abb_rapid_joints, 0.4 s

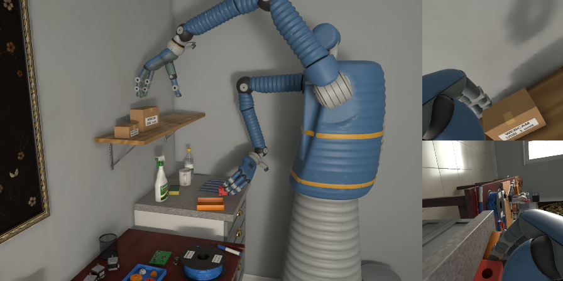R joints 92 1 -8 110 -56 75 -74, 538 -173 928, 73 17 -66, -22 98 1, 52, tips 27 36 198, 37 114 200, 7 114 200, -22 109 194. L joints 149 -5 9 80 -13 -33 19, 825 144 1512, 0 0 -100, -100 0 0, 154, tips 26 17 196, 37 -167 198, 7 -168 200, -22 -169 194. Torso joints 555. Camera 128 1709 1637, 26 -94 -21, -96 -27 0
T_ROB_R: MoveAbsJ [92.3,1.1,-8.0,109.9,-55.9,75.3,-73.6], vmax, fine, tool0;
T_ROB_R: g_MoveTo 52.2;
T_ROB_R: Set_thumb [26.9,36.0,197.7];
T_ROB_R: Set_index [37.2,114.0,199.8];
T_ROB_R: Set_middle [6.6,114.3,199.8];
T_ROB_R: Set_ring [-21.9,109.0,194.1];
T_ROB_L: MoveAbsJ [149.0,-4.8,9.4,80.0,-13.2,-32.5,19.1], vmax, fine, tool0;
T_ROB_L: g_MoveTo 153.6;
T_ROB_L: Set_thumb [26.4,17.3,196.4];
T_ROB_L: Set_index [37.1,-167.1,198.5];
T_ROB_L: Set_middle [7.1,-167.7,199.6];
T_ROB_L: Set_ring [-22.1,-168.5,193.7];
Set_torso [555.4];

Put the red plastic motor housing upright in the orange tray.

T_ROB_R: MoveAbsJ [98.0,3.1,-6.0,113.8,-56.9,71.6,-62.6], vmax, fine, tool0;
T_ROB_R: g_MoveTo 37.5;
T_ROB_R: Set_thumb [27.5,46.9,195.8];
T_ROB_R: Set_index [37.1,107.3,198.7];
T_ROB_R: Set_middle [6.7,109.6,198.7];
T_ROB_R: Set_ring [-21.9,109.4,194.1];
T_ROB_L: MoveAbsJ [149.0,-4.9,9.4,80.1,-13.2,-32.4,19.2], vmax, fine, tool0;
Set_torso [556.5];
